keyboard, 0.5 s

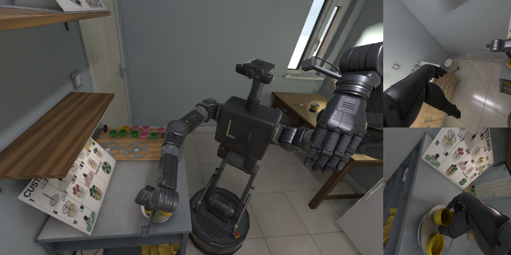R -116 695 420, 14 94 32, -92 0 39, 29, tips 15 16 124, 15 73 125, 6 45 62, -10 43 55, -22 42 51. L 317 255 320, 0 100 0, 56 0 83, 96, tips 15 12 123, 21 -106 124, 4 -106 125, -13 -107 122, -28 -104 102. Base. Camera 783, 5 56 83, 100 -9 0

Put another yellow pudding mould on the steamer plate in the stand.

R> w2 x15
